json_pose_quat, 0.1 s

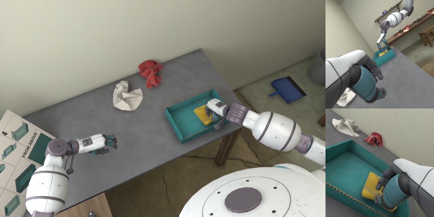R 590 -390 793, 8 -1 -100, 99 -9 8, 13, tips 21 41 153, 30 74 155, 6 74 154. L 690 144 833, -2 -42 -91, 5 91 -42, 25, tips 21 -36 153, 30 -80 155, 6 -80 155. Base. Camera 112 144 2007, 46 -24 -85, -51 -86 -4
{"right": {"position": [0.590, -0.390, 0.793], "rotation": [0.033, 0.738, 0.673, 0.027], "gripper": 0.013, "thumb": [0.021, 0.041, 0.153], "index": [0.030, 0.074, 0.155], "middle": [0.006, 0.074, 0.154]}, "left": {"position": [0.690, 0.144, 0.833], "rotation": [0.005, -0.029, -0.977, 0.213], "gripper": 0.025, "thumb": [0.021, -0.036, 0.153], "index": [0.030, -0.080, 0.155], "middle": [0.006, -0.080, 0.155]}, "base": [0.000, 0.000, 0.000]}

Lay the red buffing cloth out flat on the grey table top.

{"right": {"position": [0.587, -0.389, 0.802], "rotation": [0.020, 0.738, 0.674, 0.021], "gripper": 0.020, "thumb": [0.021, 0.036, 0.153], "index": [0.030, 0.079, 0.155], "middle": [0.006, 0.079, 0.154]}, "left": {"gripper": 0.024, "thumb": [0.021, -0.035, 0.153]}}
